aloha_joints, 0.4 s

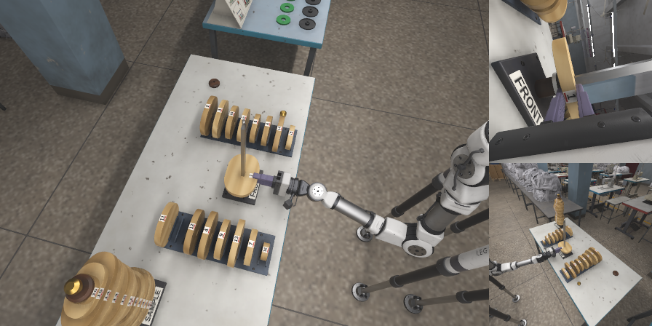R joints -117 19 129 108 57 -16 19, 795 16 85, 100 0 0, 0 0 100, 21. Torso joints 672. Base. Camera 725 485 1057, 12 -47 -88, -97 -25 1
[-2.035, 0.338, 2.245, 1.882, 0.999, -0.278, 0.323, 0.19, 0.672, 0.000, 0.000, 0.000]

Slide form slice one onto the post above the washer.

[-2.094, 0.313, 2.287, 1.851, 1.087, -0.244, 0.258, 0.00, 0.672, 0.000, 0.000, 0.000]
